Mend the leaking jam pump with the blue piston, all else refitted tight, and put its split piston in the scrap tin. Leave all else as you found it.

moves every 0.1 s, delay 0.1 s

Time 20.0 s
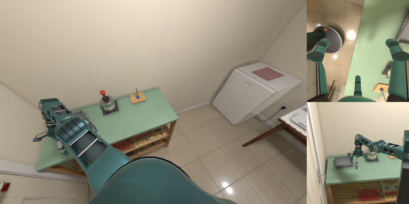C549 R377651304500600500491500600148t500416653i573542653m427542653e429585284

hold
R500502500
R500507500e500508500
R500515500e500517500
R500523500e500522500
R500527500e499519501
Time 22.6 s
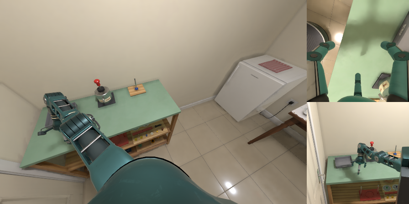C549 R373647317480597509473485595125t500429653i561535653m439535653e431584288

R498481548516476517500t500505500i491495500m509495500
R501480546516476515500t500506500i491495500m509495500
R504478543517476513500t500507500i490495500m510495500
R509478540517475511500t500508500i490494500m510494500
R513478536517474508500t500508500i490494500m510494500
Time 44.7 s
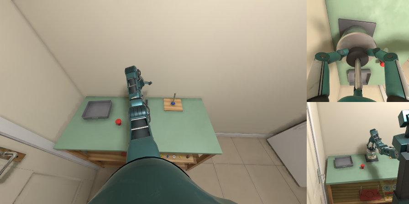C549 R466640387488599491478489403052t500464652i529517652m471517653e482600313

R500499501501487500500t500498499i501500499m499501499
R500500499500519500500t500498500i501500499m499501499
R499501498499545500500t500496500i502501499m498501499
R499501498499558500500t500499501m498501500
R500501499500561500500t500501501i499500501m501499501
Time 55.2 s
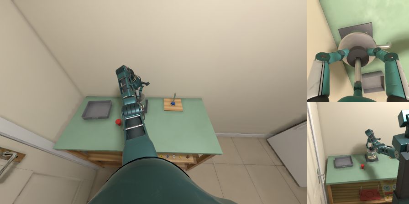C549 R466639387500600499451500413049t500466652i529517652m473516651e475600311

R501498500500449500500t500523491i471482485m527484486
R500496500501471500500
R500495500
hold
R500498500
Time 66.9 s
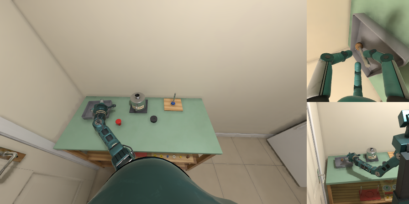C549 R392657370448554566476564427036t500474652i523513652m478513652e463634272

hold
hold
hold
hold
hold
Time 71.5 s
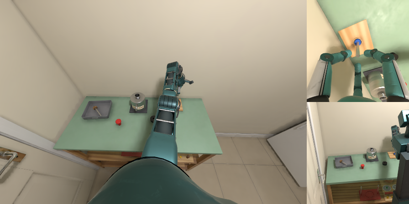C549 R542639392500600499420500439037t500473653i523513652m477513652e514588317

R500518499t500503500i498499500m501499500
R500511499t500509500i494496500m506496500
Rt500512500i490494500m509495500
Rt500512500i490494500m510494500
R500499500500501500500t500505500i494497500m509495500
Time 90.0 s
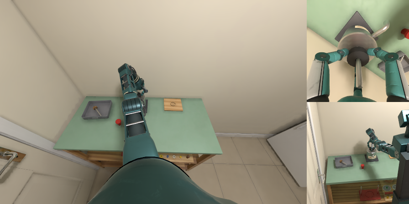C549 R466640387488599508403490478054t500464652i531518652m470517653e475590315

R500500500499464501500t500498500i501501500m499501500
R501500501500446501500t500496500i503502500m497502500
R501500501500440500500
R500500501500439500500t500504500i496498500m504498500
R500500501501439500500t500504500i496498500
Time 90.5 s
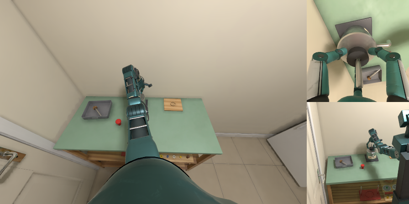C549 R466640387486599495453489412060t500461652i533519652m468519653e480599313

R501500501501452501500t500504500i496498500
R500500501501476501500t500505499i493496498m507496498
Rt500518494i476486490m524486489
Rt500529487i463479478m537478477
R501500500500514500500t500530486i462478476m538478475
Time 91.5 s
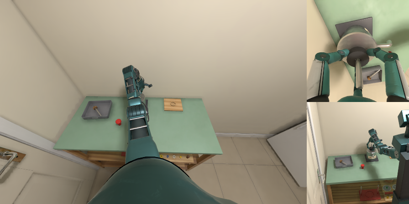C549 R466640387485599502420489441050t500466651i529517652m472516652e477597313

R500499498500548499500t500499500i501500500m499500500
R500499499500524499500t500499500i501501500m499500500
R500500500500493500500t500498500i501501500m499500500
R500500500500464501500t500498500i502501500m499501500
R500500500499446501500t500497500i503502500m498501500
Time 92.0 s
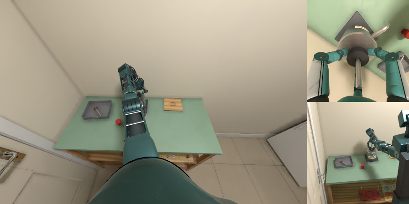C549 R466640387486599505410489458057t500463652i532518652m469518653e476594314

R501500501500440500500m498501500
R501500502501439500500t500498501i496498501m503498500
R500500502501439500500i496498500
R500500502501452500500i496498500
R500499501501475501500t500506499i493496498m508495498
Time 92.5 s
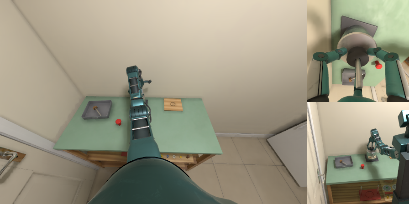C549 R466640387489599491489489401057t500460653i531518653m470517653e482600313

Rt500520494i476486490m524486489
Rt500532487i462478477m538478476
Rt500531486i460477473m540477472
R501499501500514500500t500527489i463479478m536479477
R501499500499537500500t500525490i465480480m534480479
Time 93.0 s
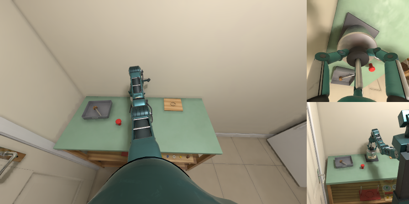C549 R466640387488599491489490401049t500466651i529517652m473516652e483601312

R501499499499554500500t500524490i466481481m533481480
R501499499500561500500t500524491
R501499499500561500500t500512496i482490493m518490492
R500499499499561500500t500500501i499500500m501500500
R501499499499548499500t500499500i501500500m499500500
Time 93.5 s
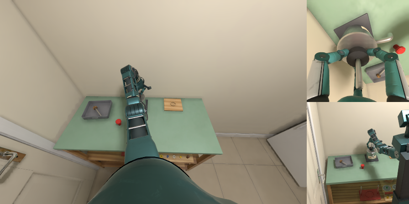C549 R466640387486599505409489459051t500465651i530517652m472516652e476593314

R501499499500524499500t500499500i501501500m499501500
R500500499500493500500t500498500i501500500m499500500
R500500500500465501500t500498500i501501500m499501500
R500500501500447501500t500496500i503502500m498501500
R501500501500440500500t500498500i502501500
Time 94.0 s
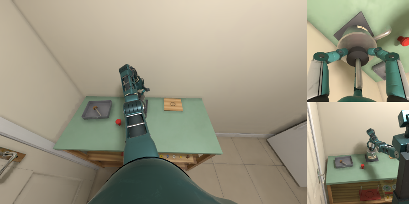C549 R466640387485599502420489441058t500462652i533519652m469518653e477596313

R501500501500438500500t500503501i496498500m503498500
R500500501501438500500t500503501i496498500
R500500502501452501500t500504501i496498500
R500499501501476501500t500501500i499499500m502499499
Rt500513496i483490494m518490493
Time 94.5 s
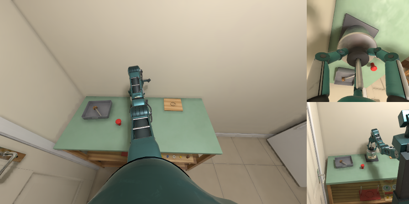C549 R466640387489599490494489401055t500464653i531518653m470517653e483600313

R500500500500501500500t500525490i469482484m532482483
R501500500500514500500t500529487i464479479m536479478
R501500500500536500500t500525489i467481482m533481481
R501500499500553500500t500523491i469482484m531482483
R501499499500560500500i470483485m530483484
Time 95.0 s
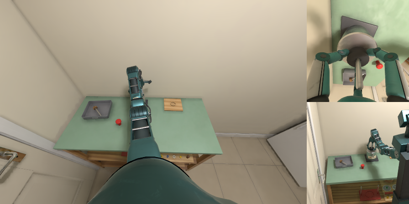C549 R466640387486599496453489412050t500466651i529517652m472516652e480600312

R500500498500561500500t500512496i484491494m516491493
R500500498499561500500t500501500i499500500m501500500
R500499499500548500500t500499500i501500500m499500500
R500499499500524499500t500499500i501501500m499500500
R500500500500493500500t500498500i501501500m499500500
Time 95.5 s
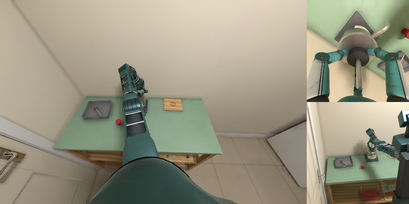C549 R466640387488599508403490479055t500464652i531518652m470517653e475589315

R500500501499464500500t500498500i502501500m499501500
R500500501500446500500t500495500i504502500m494503500
R500500501500440500500
R501500501500439501500t500504501i496498500m504498500
R501500501500439501500t500504500i496498500m505497499
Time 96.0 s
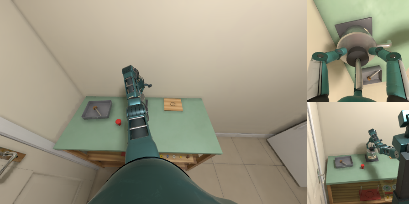C549 R466640387486599495453489412063t500460652i534520652m466520653e480599313

R501500501501452501500t500504500i496498500
R500499501501476501500t500501500i499500500
Rt500513496i483490494m517490494
Rt500526490i468482484m532481483
R501500499500514500500t500534483i459476473m541476472
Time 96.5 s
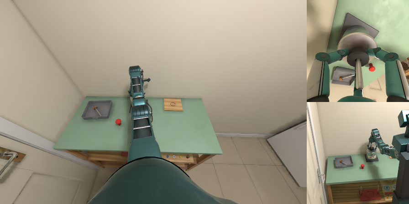C549 R466640387489599490494489401051t500467651i530517652m471517652e483600313

R501500499500536500500t500531486i461478476m539478475
R501499498500553500500t500528488i464479479m537479478
R500499498500559500500t500526488i465480480m535480479
R499499498500561499500t500514495i481489492m519489492
R499499498499561500500t500501500i499500500m501500500
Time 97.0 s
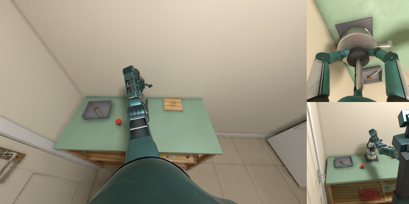C549 R467641387485599500427489432050t500467651i529517652m471517652e479599312

R499499498500548500500t500499500i501500500m499500500
R499499499500524499500t500499500i501501500m499501500
R499500500499493500500t500499500i501501500m499500500
R500500501499464500500t500498500i502501500m499501500
R501500500500447500500t500497500i502501500m498501500
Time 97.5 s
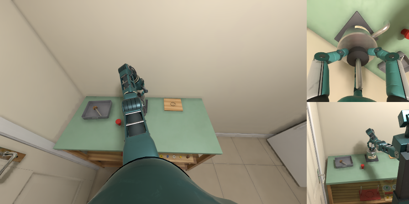C549 R466640387486599504410489458056t500464652i532518652m469518652e476593314

R500500501500440500500
R501500501500439501500t500503501i496498500m504498500
R500500501501439501500t500503501i496498500m504498500
R501501501501452501500t500504500m504498500
R501500501501476500500t500506498i494496498m507496498
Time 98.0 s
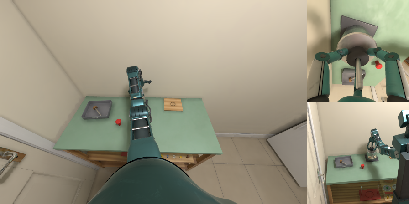C549 R466641387488599490489489401055t500464653i531518652m470517652e483600313

Rt500519493i476486490m523487490
Rt500529487i464479479m537479478
R500499500500514501500t500531486i462478476m539478475
R500499499500536500500t500529487i463479478m537479477
R500499499500553500500t500527488i464480479m536479478
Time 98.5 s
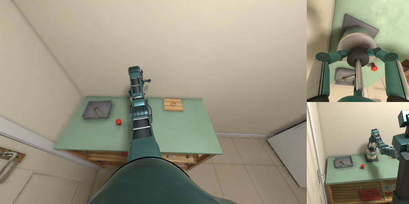C549 R466641387487599493472489405050t500467651i529517651m471517652e482601312

R500499498500560500500t500526489i466481481m535480480
R500499498500561500500t500514496i481489493m519489493
R499499498499561500500t500501500i499500500m501500500
R499499499500548499500t500499500i501500500m499500500
R499499499500524499500t500499500i501500500m499501500
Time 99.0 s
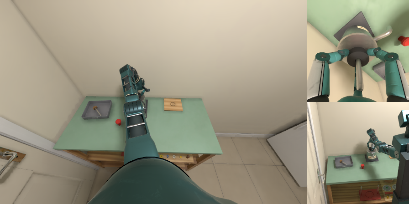C549 R466641387487599508404489474054t500466652i531518652m470518653e475591315

R499500500499493500500t500498500i501500500m499501500
R500500501499464500500t500498500i501501500m498501500
R500500500500446500500t500497499i503502499m497501499
R501500500500440500500
R501500501500439500500t500503501i497498501m504498500
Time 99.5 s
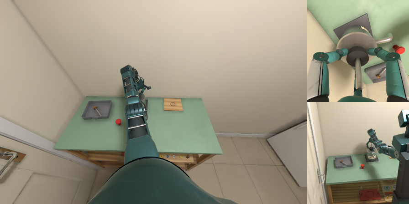C549 R466641387485599498435489424060t500461651i534519651m467519652e478599313

R501500501500439501500t500502501i497498501m503498500
R501500501501452501500t500503501m503498501
R501500501501476501500t500499500m500500501
Rt500513496i484491494m516491494
Rt500526490i468482484m532481483
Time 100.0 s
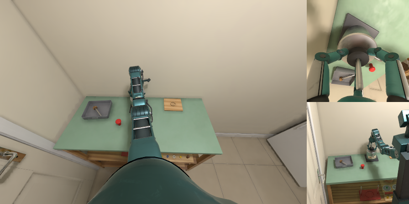C549 R466641387489599490495489401053t500465652i530517652m470517653e483600313

R500500500500500500500t500534484i459476473m542476472
Rt500531485i462478475m540477474
Rt500529487i464479478m538478476
R500499499500513500500t500527488i466480480m536479479
R500499499500537500500t500526489i467481481m535480480
R500499498499554500500
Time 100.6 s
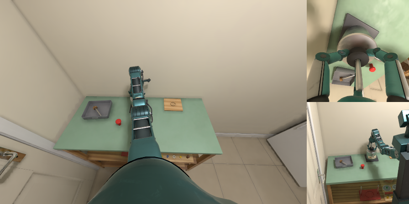C549 R466641387488599492482490402050t500467651i528516651m471517652e482601312

R500499498499560500500i468482482m534480480
R499499498500561500500t500513496i482490493m519489493
R499499499500562500500t500501500i499500500m501500500
R499499499500548499500t500499500i501500500m499500500
R500499499499524499500t500499500i501500500m499501500
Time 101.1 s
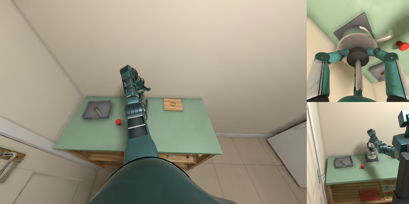C549 R466641387486599507406489468053t500466652i530517652m470518653e475591315

R500500500499494500500t500498500i501500500m499501500
R500500501499465501500t500498500i501501500m498501500
R500500500500446500500t500497500i502501500m497501500
R501500500500440500500i502501499
R501501501500439500500t500503501i501500501m505497500
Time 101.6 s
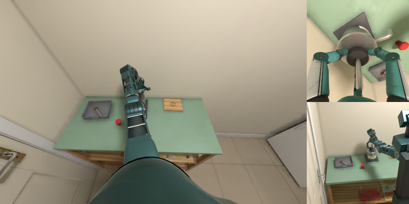C549 R466641387485599500427489432059t500462652i532519652m467519653e478599313

R501500502500439500500t500503501i501500501m505497500
R501500502501452501500t500504501i501501501
R500499501501476501500t500501500i499499500
R501500499t500513496i482490494m518490493
Rt500525489i467481484m533481482
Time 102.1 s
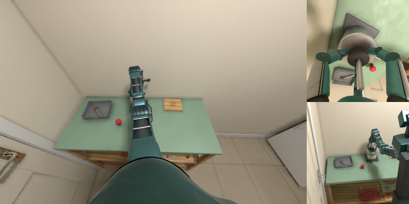C549 R466641387489599490494490401055t500465653i533519653m470518653e483600313

R501500499500514500500t500530486i463479479m538478476
R501500498499536500500t500527488i467481482m534480480
R501499498499553500500t500524490i469482484m532481482
R501500498500560500500t500523490i471483485m531482483
R500500497500562500500t500512496i484491494m517490493
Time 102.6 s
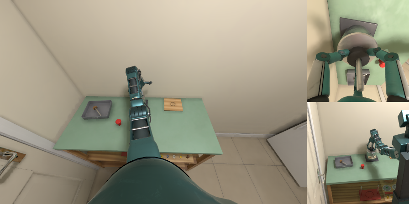C549 R466641387485599497444489418050t500467651i530517652m472516652e479599312

R500500497499561500500t500500501i499500500m501500500
R500500498499548499500t500499500i501500500m499500500
R500500498500524499500t500499500i501501500m499500500
R499500499500493500500t500498500i501501500m499500500
R499500501499464500500t500498500i502501500m499501500
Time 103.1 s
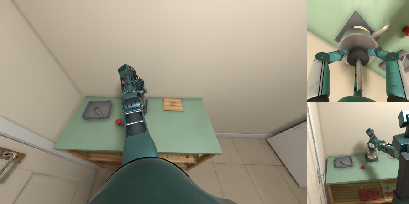C549 R466641387488599508403490479055t500464652i531518652m469518653e475589315

R500500501499446500500t500496500i503502500m495503499
R501500501500440500500t500495500m495503500
R501500501501439501500t500499501i497498501m504498500
R501499502501439501500t500499500m504498500
R501499502501452500500m505497500
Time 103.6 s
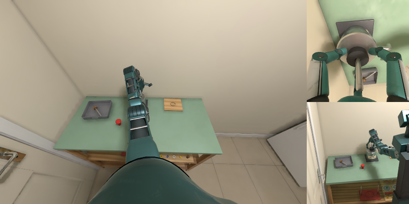C549 R466641387486599493463489408060t500460653i533519652m468519653e482600312

R500499501501476500500t500501500i499499500m501499500
R500500500t500515496i483490493m517490493
R500500500500501501500t500529490i468481483m532481483
R501500500500514501500t500534484i459476472m541476472
R501500499500536500500t500531486m540477474
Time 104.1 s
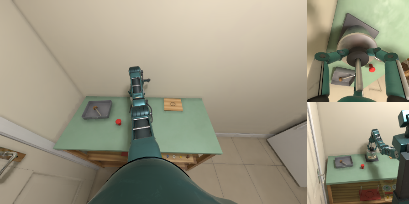C549 R466641387489599490492489401050t500466651i529517652m472516652e483601313

R501499499500553500500t500529487i461477475m539478475
R501499499499560500500i462478476m538478476
R500499498499561500500t500528488i462478477m537479477
R500499498500561500500
R500499498500548499500i463479477
